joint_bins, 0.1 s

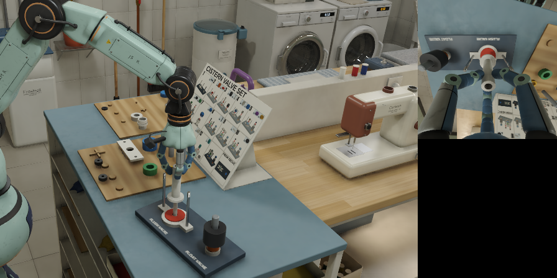R joints 28 23 93 3 59 -104, 450 -238 182, 0 0 -100, 27 96 0, 18, tips 0 -15 146, 15 9 146, -15 9 146. Torso joints 300. Base. Camera -4 -1266 902, 41 78 -48, 90 -43 6

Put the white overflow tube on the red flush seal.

128 129 128 128 127 128 5 128 128 128 128 128 128 128 128 128 128 128 128 128
